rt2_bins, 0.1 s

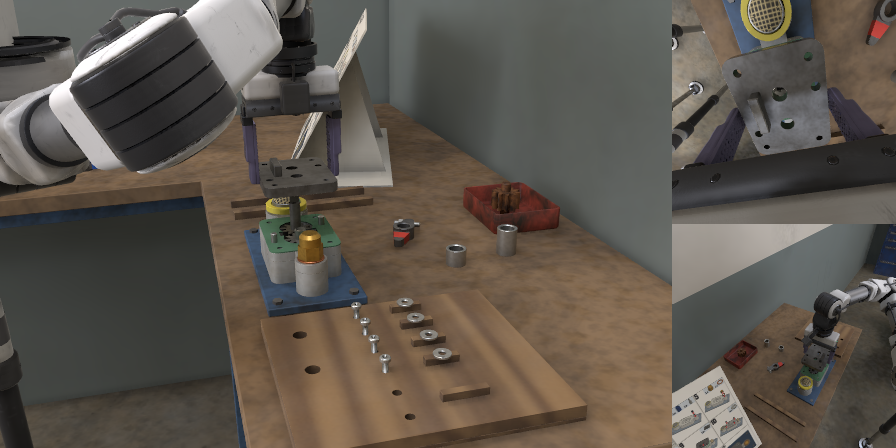R 542 10 133, 0 0 -100, 100 -1 0, 88. Base. Camera 400 -822 383, 21 91 -36, 97 -24 -3

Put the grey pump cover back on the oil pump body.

0 128 127 124 128 128 128 75 128 128 128
